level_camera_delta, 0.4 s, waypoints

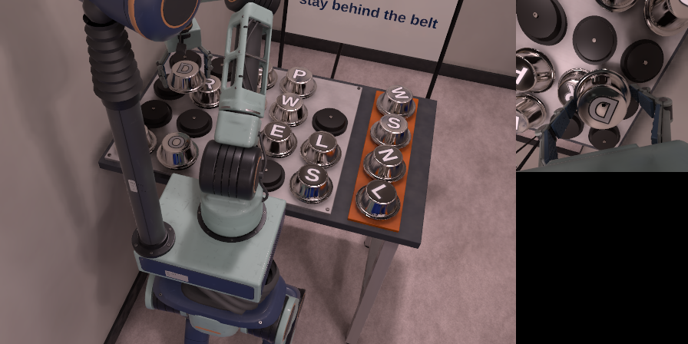R -184 1046 1218, 1 100 -1, -94 0 -35, 116. Base. Camera 1127, 2 77 64, 100 -3 0

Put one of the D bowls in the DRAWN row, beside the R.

R442533543501504500493 B500500500
